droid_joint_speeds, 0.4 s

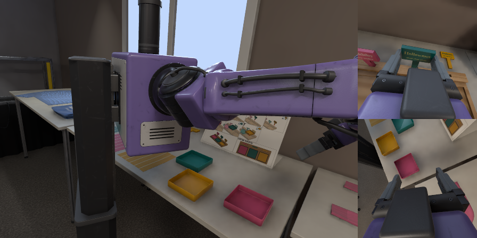R joints 128 70 45 98 -12 -88 -61, 470 -278 246, -11 63 -77, 99 17 0, 94. L joints 103 143 53 115 -32 6 -83, 322 655 133, 85 40 -34, 43 -90 -1, 79. Torso joints 786. Base. Camera -112 -601 473, 40 87 -29, 92 -40 8

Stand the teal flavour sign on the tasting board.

[0.00, 0.00, 0.00, 0.00, 0.00, 0.00, 0.00, 0.00, 0.04, 0.01, -0.03, -0.03, -0.02, -0.02, 0.00, 0.27, 0.000, 0.000, 0.000, 0.000]
